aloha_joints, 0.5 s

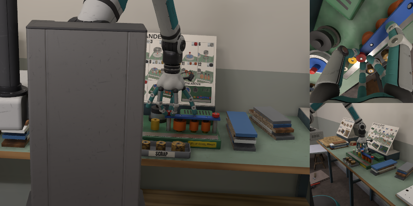R joints 35 41 107 0 32 168, 480 -293 79, 0 0 -100, -92 39 0, 26, tips 0 -21 147, 89 -29 145, 16 13 146, -8 19 146, -90 -29 145. Torso joints 830. Base. Camera -1178 -19 646, 94 -12 -31, -11 -99 5
[0.609, 0.716, 1.860, -0.005, 0.564, 2.933, 0.16, 0.000, -0.021, 0.147, 0.089, -0.029, 0.145, 0.016, 0.013, 0.146, -0.008, 0.019, 0.146, -0.090, -0.029, 0.145, 0.830, 0.000, 0.000, 0.000]

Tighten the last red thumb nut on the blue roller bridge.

[0.609, 0.664, 1.872, -0.005, 0.606, 2.934, 0.31, 0.000, -0.034, 0.146, 0.105, -0.034, 0.136, 0.020, 0.027, 0.146, -0.019, 0.029, 0.146, -0.107, -0.035, 0.135, 0.830, 0.000, 0.000, 0.000]
